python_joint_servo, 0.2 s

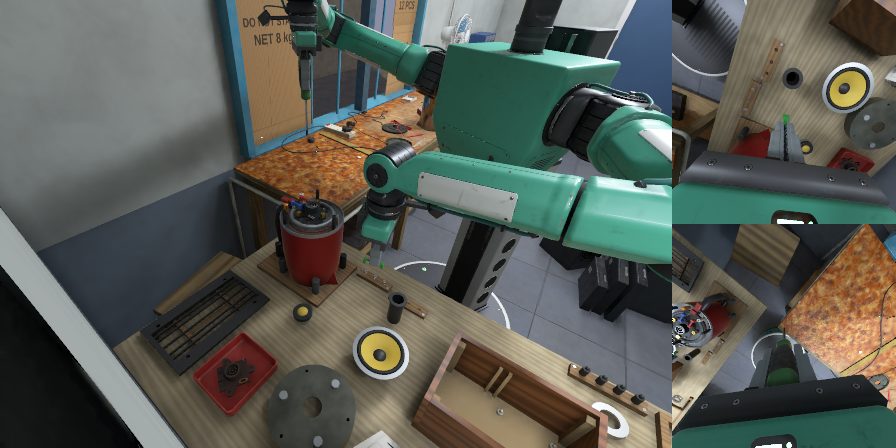R joints 115 57 -88 110 111 -107 -109, 499 -295 402, 0 0 -100, -26 -97 1, 29. L joints 95 40 -100 110 -89 82 20, 538 157 164, 1 0 -100, 77 64 0, 3. Torso joints 602. Base. Camera 837 516 602, -39 -69 -61, -88 46 4
right.servo_j([2.000, 1.000, -1.533, 1.919, 1.932, -1.863, -1.907])
right.gripper.move(0.029)
left.servo_j([1.658, 0.705, -1.754, 1.928, -1.561, 1.423, 0.342])
left.gripper.move(0.003)
torso.move(0.602)
base.move(0.000, 0.000, 0.000)

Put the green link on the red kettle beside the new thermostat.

right.gripper.move(0.000)
left.servo_j([1.723, 0.683, -1.695, 1.914, -1.476, 1.500, 0.294])
left.gripper.move(0.000)
